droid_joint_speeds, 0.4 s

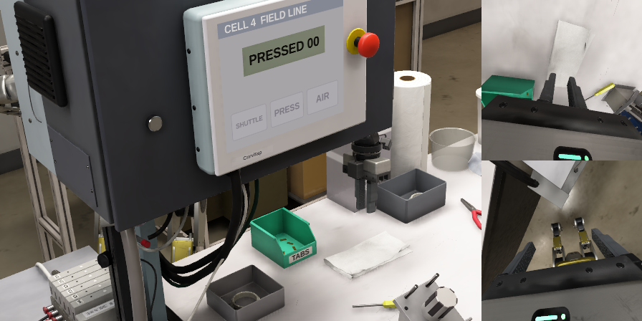R joints 117 13 -81 95 -62 101 -93, 341 11 216, 0 0 -100, 0 -100 0, 110. L joints 103 36 80 39 -85 -97 61, 399 683 120, 18 0 -98, 69 71 13, 24. Torso joints 387. Camera 2001 717 1033, -88 -18 -44, -17 98 -6

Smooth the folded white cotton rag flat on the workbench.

[0.00, 0.00, 0.00, 0.00, 0.00, 0.00, 0.00, 0.00, -0.12, 0.03, -0.05, -0.07, -0.04, 0.06, 0.05, 0.82, 0.000]
